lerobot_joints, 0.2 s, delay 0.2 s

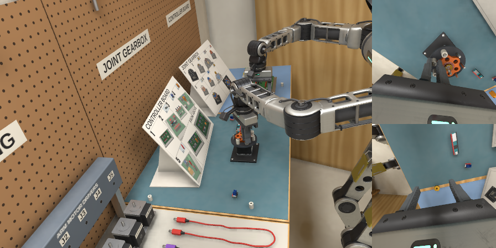R joints 90 44 -89 96 -90 91 145, 471 -200 133, 0 0 -100, 100 -5 0, 73. L joints 86 21 -90 78 87 -88 -93, 507 78 94, 0 -1 -100, 50 -87 1, 12. Torso joints 442. Base. Camera 388 990 728, 30 -81 -50, -95 -25 -18
{"right_j1.pos": 90.3, "right_j2.pos": 43.9, "right_j3.pos": -89.0, "right_j4.pos": 96.1, "right_j5.pos": -89.9, "right_j6.pos": 91.3, "right_j7.pos": 145.1, "right_grip.pos": 66, "left_j1.pos": 86.1, "left_j2.pos": 21.2, "left_j3.pos": -89.9, "left_j4.pos": 78.3, "left_j5.pos": 86.8, "left_j6.pos": -87.6, "left_j7.pos": -92.8, "left_grip.pos": 11, "t1.pos": 441.7, "forward.pos": 0.0, "left.pos": 0.0, "turn_left.pos": 0.0}

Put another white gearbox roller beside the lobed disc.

{"right_j1.pos": 90.6, "right_j2.pos": 43.9, "right_j3.pos": -88.8, "right_j4.pos": 96.0, "right_j5.pos": -89.6, "right_j6.pos": 91.7, "right_j7.pos": 145.1, "right_grip.pos": 66, "left_j1.pos": 86.6, "left_j2.pos": 21.2, "left_j3.pos": -90.4, "left_j4.pos": 78.3, "left_j5.pos": 87.4, "left_j6.pos": -87.5, "left_j7.pos": -92.9, "left_grip.pos": 22, "t1.pos": 438.4, "forward.pos": -0.1, "left.pos": 0.0, "turn_left.pos": 0.0}
